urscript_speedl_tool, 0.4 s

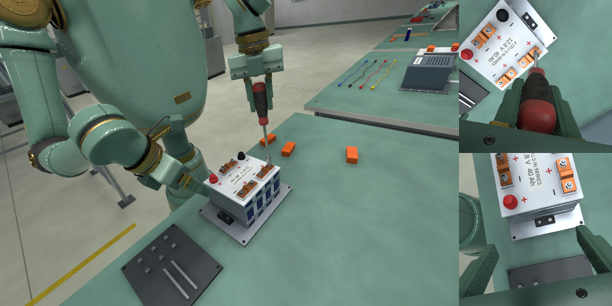R -137 305 346, 34 86 37, 73 0 -68, 94. L 47 195 466, 6 100 -6, 99 -6 -12, 29. Base. Camera 504, -9 57 82, 99 15 0

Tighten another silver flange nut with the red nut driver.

speedl(in_tool([0.000, 0.000, 0.000, 0.00, 0.00, 0.00]), a=5) # right
rq_move(37) # right
speedl(in_tool([0.005, -0.008, 0.006, -0.01, 0.01, 1.93]), a=5) # left
rq_move(209) # left
set_base([0.000, 0.000, 0.000])
